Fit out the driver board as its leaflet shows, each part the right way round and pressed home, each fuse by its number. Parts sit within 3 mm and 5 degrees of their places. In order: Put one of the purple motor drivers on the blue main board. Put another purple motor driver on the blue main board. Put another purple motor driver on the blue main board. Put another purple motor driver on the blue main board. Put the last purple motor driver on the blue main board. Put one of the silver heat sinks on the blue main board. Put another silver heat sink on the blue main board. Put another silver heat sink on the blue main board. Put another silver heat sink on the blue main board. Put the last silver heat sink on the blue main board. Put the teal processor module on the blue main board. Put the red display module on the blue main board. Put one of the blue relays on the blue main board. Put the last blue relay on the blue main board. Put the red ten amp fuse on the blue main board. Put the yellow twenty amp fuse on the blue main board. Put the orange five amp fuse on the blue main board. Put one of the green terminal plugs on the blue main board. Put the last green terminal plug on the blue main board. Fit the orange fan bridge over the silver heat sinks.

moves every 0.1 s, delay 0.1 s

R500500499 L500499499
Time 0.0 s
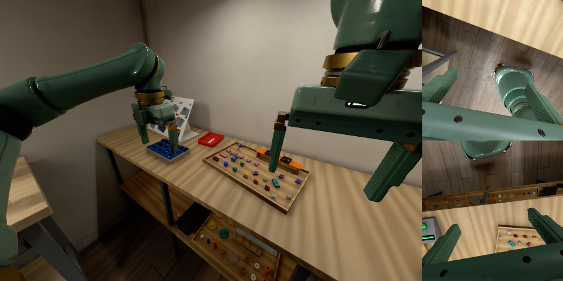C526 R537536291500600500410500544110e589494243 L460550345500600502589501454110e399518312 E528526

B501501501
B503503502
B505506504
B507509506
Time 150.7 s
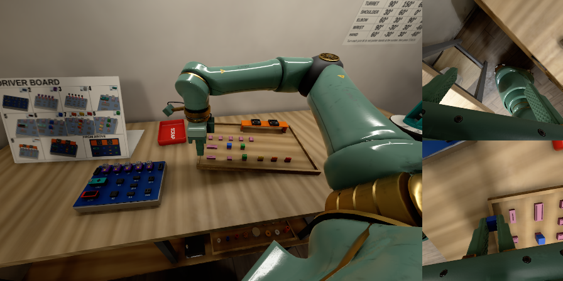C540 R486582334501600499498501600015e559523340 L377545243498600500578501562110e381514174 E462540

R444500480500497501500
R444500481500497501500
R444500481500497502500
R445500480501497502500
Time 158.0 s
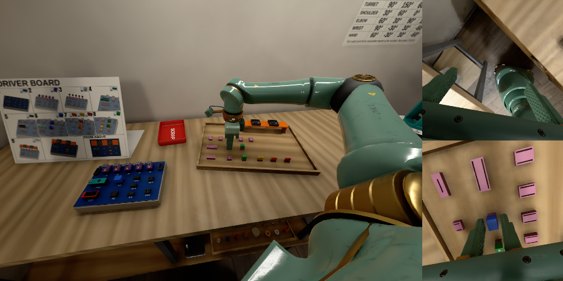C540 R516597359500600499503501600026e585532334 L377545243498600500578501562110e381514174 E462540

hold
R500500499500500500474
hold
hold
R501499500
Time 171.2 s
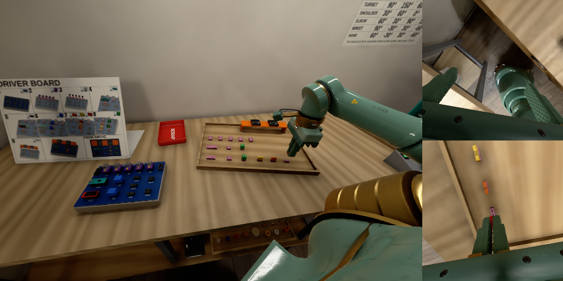C540 R569590341500600500504500600004e621550292 L377545243498600500578501562110e381514174 E462540

R493486498
R486481497e494497514
R473486495500499500500
R460494493
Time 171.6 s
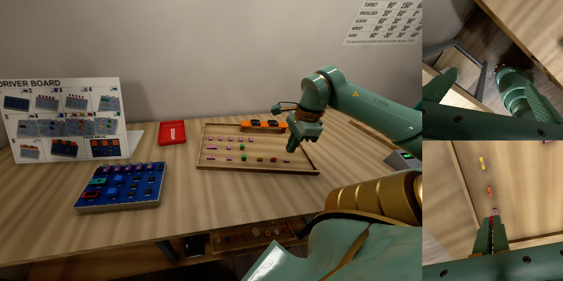C540 R564584340500600500504500600004e620549296 L377545243498600500578501562110e381514174 E462540

R449498491500498500500
R444499489500498501500
R443499488500498501500
R443499488500497501500
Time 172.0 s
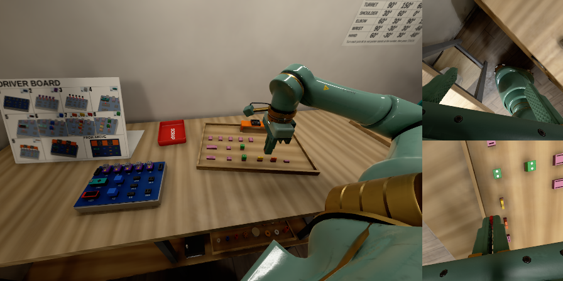C540 R542583336501600500501500600004e612542311 L377545243498600500578501562110e381514174 E462540

R443500489
R441500490499498502500e451474537
R440499490499498502500e445475533
R439499489500498502500
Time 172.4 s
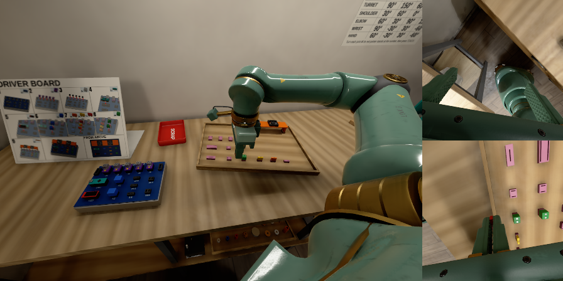C540 R516583332501600500497500600004e592531329 L376546243498600500578501562110e381514174 E462540

R440500489500498502500
R441500489500497501500
R441500489500497501500
R442500489
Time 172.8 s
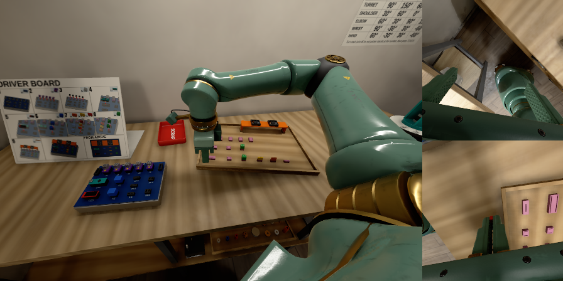C540 R491583327502600500493500600004e565523339 L377545243498600500578501562110e381514174 E462540

R441500489500498502500
R442500489500498502500
R441499489500498501500
R441500490500497501500
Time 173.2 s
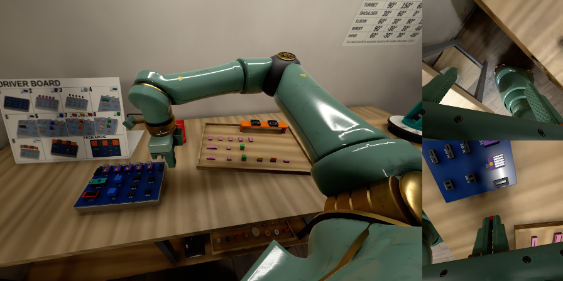C540 R465583322501600499491501600004e539522340 L377545243498600500578501562110e381514174 E462540

R447504491
R455508491
R468510494500499501500
R481511497
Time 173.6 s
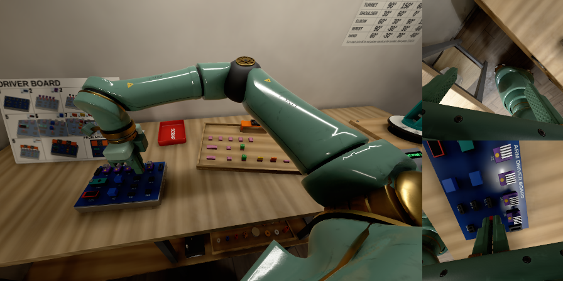C540 R444585318501600499488501599004e516523334 L377546243498600500578501562110e381514174 E462540

R491509499
R497505499
hold
hold
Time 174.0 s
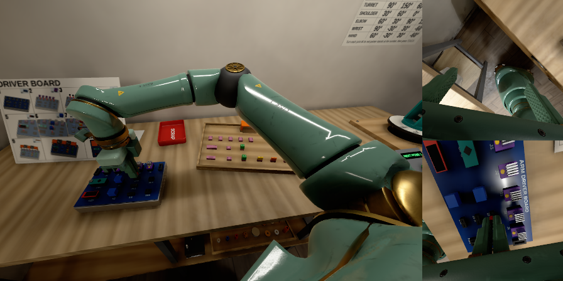C540 R440588317501600499488501599004e511526332 L377545243498600500578501562110e381514174 E462540

hold
R500501501
R500502501
R500504500
R500506499
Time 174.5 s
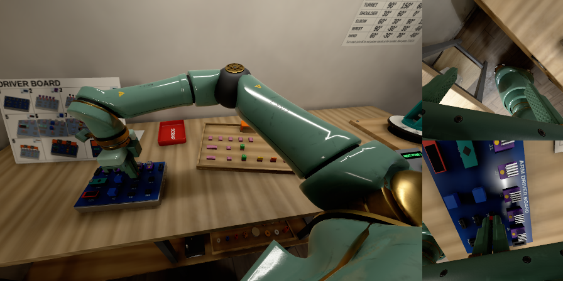C540 R440589318500600499488501599004e511526332 L377546243498600500578501562110e381514174 E462540

R500505500
R501504500
R501504500
R501504500500500500500
hold
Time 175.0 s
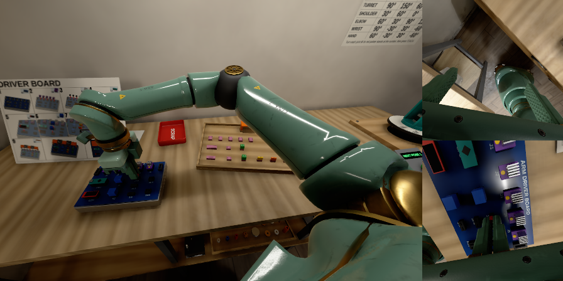C540 R440590318500600499487501599004e511527332 L376546243498600500578501562110e381514174 E462540

hold
R500506500
R500508500
R500508500
R500508500
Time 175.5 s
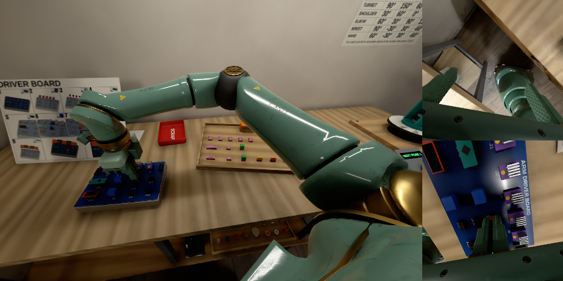C540 R439591318500600499487501599004e511528333 L376545243498600500578501562110e381514174 E462540

hold
hold
R500503500
R500501500
R500499500
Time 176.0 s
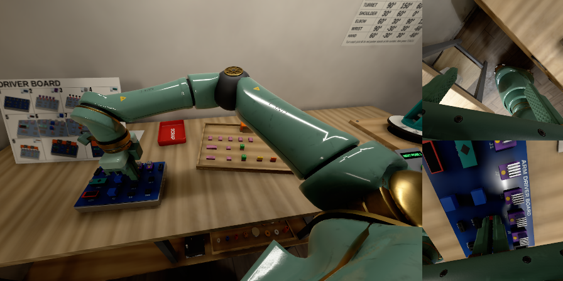C540 R440591318500600499487501599004e511528332 L377546243498600500578501562110e381514174 E462540

hold
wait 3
R500500500501500500514
R500500500501500500507
hold
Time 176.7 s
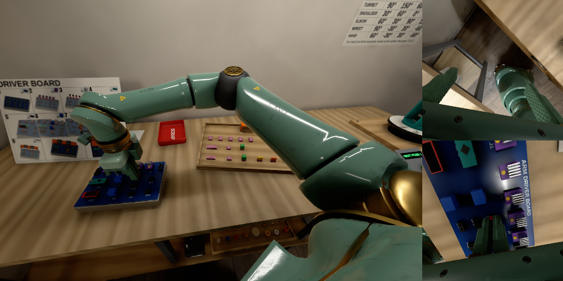C540 R440591318500600500487500599009e511528332 L377545243498600500578501562110e381514174 E462540

hold
R501497499
R501494499
R504488500
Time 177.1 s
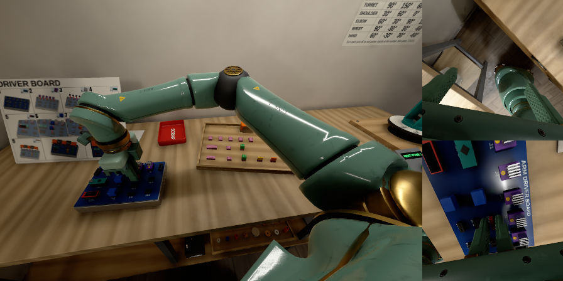C540 R440591318500600500487500599011e511527332 L377545243498600500578501562110e381514174 E462540

R511480502
R522480505
R535487507499501500500
R546495510499503500504
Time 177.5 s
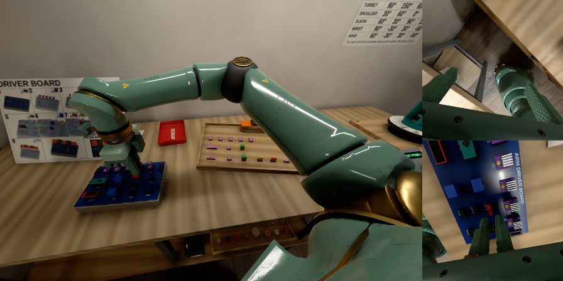C540 R445584319500600500487500599011e516523334 L377546243498600500578501562110e381514174 E462540

R555499513500503500500
R559500513500502499500
R560499513500502499500
R559500514500503499500
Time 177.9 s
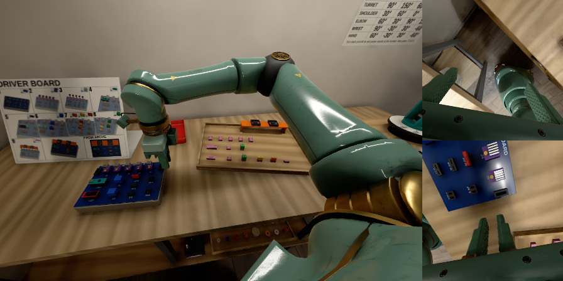C540 R467583324499600500491500600015e539522340 L377546243498600500578501562110e381514174 E462540

R558500514499503499500
R559500514499503499500
R560501514500503499500
R560501514500502499500
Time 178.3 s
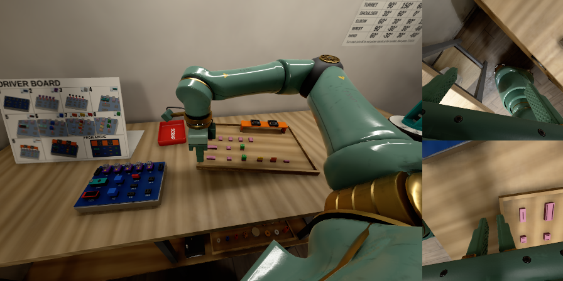C540 R493582330499600500495500600015e566524339 L377546243498600500578501562110e381514174 E462540

R559500514500502499500
R560501514500503499500
R559502514500503498500
R556507513500502498500
